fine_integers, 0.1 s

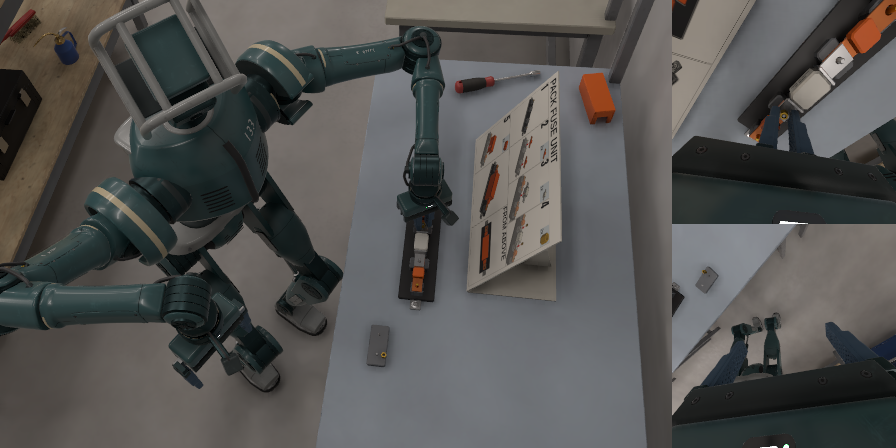R 373 -297 333, 0 0 -100, 0 -100 0, 110. L 414 242 53, 0 0 -100, -51 -86 0, 14. Base. Camera 829 -428 1392, -37 35 -86, 78 62 -8
37343,-29723,33306,-31393,-16,10,11000,41388,24210,5339,-30309,8239,-1,1408,0,0,0

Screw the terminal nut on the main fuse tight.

37337,-29722,33311,-31394,-17,9,11000,41468,24286,6404,-30669,6774,-11,1408,7,-1,0
